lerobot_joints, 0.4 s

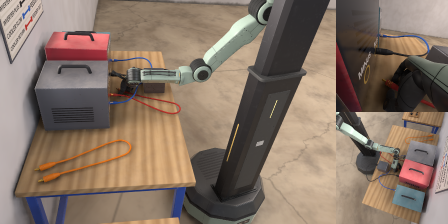R joints -79 34 58 -43 -88 123, 365 611 798, 24 35 -90, 82 -58 0, 14, tips 22 32 129, 23 79 131, 8 53 90, -13 48 80. Torso joints 626. Base. Camera -962 941 1725, 71 -34 -61, -37 -92 8
{"j1.pos": -78.6, "j2.pos": 33.7, "j3.pos": 58.4, "j4.pos": -43.4, "j5.pos": -87.6, "j6.pos": 122.6, "grip.pos": 12, "thumb_x.pos": 22.4, "thumb_y.pos": 32.4, "thumb_z.pos": 128.6, "index_x.pos": 23.3, "index_y.pos": 79.2, "index_z.pos": 130.6, "middle_x.pos": 8.0, "middle_y.pos": 52.5, "middle_z.pos": 89.6, "ring_x.pos": -13.5, "ring_y.pos": 48.5, "ring_z.pos": 79.6, "t1.pos": 625.5, "forward.pos": 0.0, "left.pos": 0.0, "turn_left.pos": 0.0}

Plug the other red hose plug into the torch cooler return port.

{"j1.pos": -78.6, "j2.pos": 33.8, "j3.pos": 58.1, "j4.pos": -43.4, "j5.pos": -87.4, "j6.pos": 122.8, "grip.pos": 5, "thumb_x.pos": 22.3, "thumb_y.pos": 37.3, "thumb_z.pos": 128.7, "index_x.pos": 24.5, "index_y.pos": 70.8, "index_z.pos": 130.7, "middle_x.pos": 8.0, "middle_y.pos": 53.2, "middle_z.pos": 89.4, "ring_x.pos": -13.5, "ring_y.pos": 48.5, "ring_z.pos": 80.3, "t1.pos": 625.4, "forward.pos": -0.1, "left.pos": 0.0, "turn_left.pos": 0.0}
